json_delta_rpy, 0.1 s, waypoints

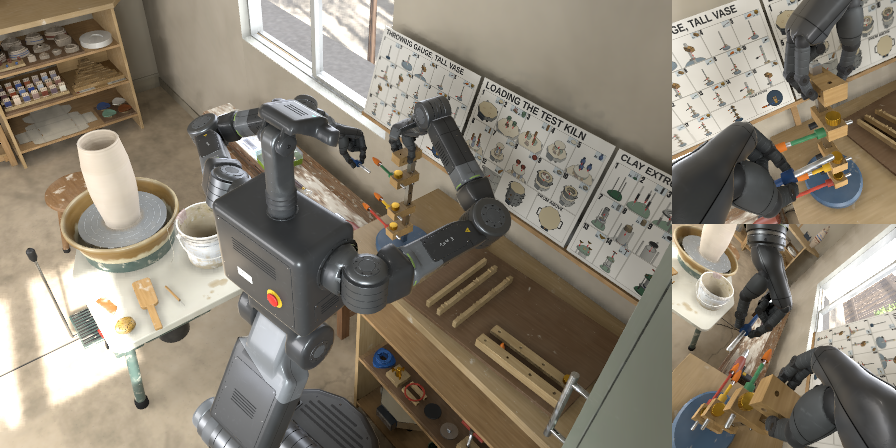R 480 47 365, 14 -3 -99, 25 97 1, 34, tips 15 21 125, 24 70 126, 6 70 125, -10 43 56, -22 42 51. L 423 169 311, 2 -37 -93, -97 22 -11, 5, tips 15 -32 124, 16 -59 126, 6 -45 63, -10 -43 56, -22 -42 51. Base. Camera -620 -736 1315, 54 51 -67, 69 -73 0

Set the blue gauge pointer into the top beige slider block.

{"right": {"position": {"x": -2.6, "y": -0.1, "z": 4.9}, "rotation": {"roll": -0.1, "pitch": 0.1, "yaw": 0.1}, "grip": 0.40, "thumb": {"thumb_x": 0.0, "thumb_y": -2.2, "thumb_z": -0.3}, "index": {"index_x": 0.0, "index_y": 3.9, "index_z": 0.0}, "middle": {"middle_x": 0.0, "middle_y": 3.8, "middle_z": 0.0}, "ring": {"ring_x": -0.2, "ring_y": -0.6, "ring_z": 0.2}, "little": {"little_x": 0.4, "little_y": 0.0, "little_z": 0.0}}, "left": {"position": {"x": 1.4, "y": -1.7, "z": 2.1}, "rotation": {"roll": 0.1, "pitch": 0.0, "yaw": 0.0}, "grip": 0.00, "thumb": {"thumb_x": 1.1, "thumb_y": -13.1, "thumb_z": -4.0}, "index": {"index_x": 2.0, "index_y": 14.8, "index_z": -5.0}, "middle": {"middle_x": -0.1, "middle_y": -0.1, "middle_z": 0.0}, "ring": {"ring_x": -0.2, "ring_y": -0.2, "ring_z": -0.1}, "little": {"little_x": 0.3, "little_y": 0.0, "little_z": -0.1}}, "base": {"forward": 0.2, "left": 0.0, "turn_left": 0.1}}
